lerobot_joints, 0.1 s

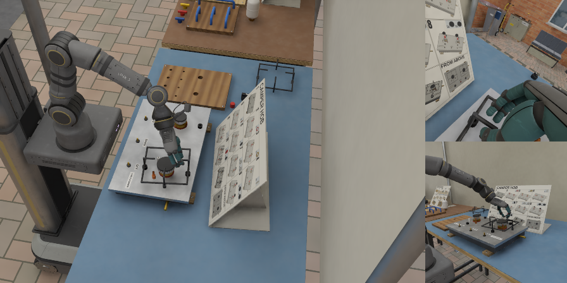R joints -1 3 -8 112 -45 46 109, 490 -135 101, 33 4 -94, 14 -99 0, 16, tips 13 26 103, 20 55 105, 5 55 105. Torso joints 461. Base. Camera 713 -1008 1229, -9 65 -76, 98 17 3
{"j1.pos": -0.8, "j2.pos": 3.2, "j3.pos": -7.8, "j4.pos": 112.1, "j5.pos": -45.3, "j6.pos": 45.8, "j7.pos": 109.0, "grip.pos": 20, "thumb_x.pos": 13.1, "thumb_y.pos": 26.1, "thumb_z.pos": 103.4, "index_x.pos": 19.9, "index_y.pos": 54.6, "index_z.pos": 104.9, "middle_x.pos": 5.3, "middle_y.pos": 55.0, "middle_z.pos": 104.6, "t1.pos": 461.0, "forward.pos": 0.0, "left.pos": 0.0, "turn_left.pos": 0.0}

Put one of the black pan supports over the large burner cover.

{"j1.pos": -0.8, "j2.pos": 3.2, "j3.pos": -7.8, "j4.pos": 112.1, "j5.pos": -45.3, "j6.pos": 45.8, "j7.pos": 109.0, "grip.pos": 27, "thumb_x.pos": 12.2, "thumb_y.pos": 22.9, "thumb_z.pos": 104.6, "index_x.pos": 20.0, "index_y.pos": 55.7, "index_z.pos": 105.9, "middle_x.pos": 5.2, "middle_y.pos": 56.0, "middle_z.pos": 105.6, "t1.pos": 461.0, "forward.pos": 0.0, "left.pos": 0.0, "turn_left.pos": 0.0}
